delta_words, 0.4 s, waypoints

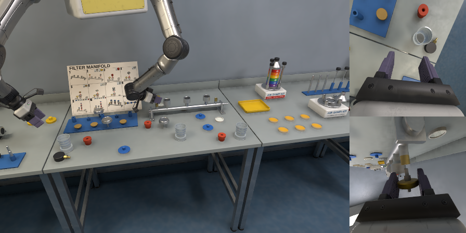R -113 614 1201, 68 52 52, -61 1 79, 42. L -633 571 914, 47 87 18, 36 0 -93, 57. Base. Camera 732, -1 52 85, 100 1 0

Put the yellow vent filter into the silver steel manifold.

R down 6 near 1 tipaway 0 close 10 L right 0 B500500500
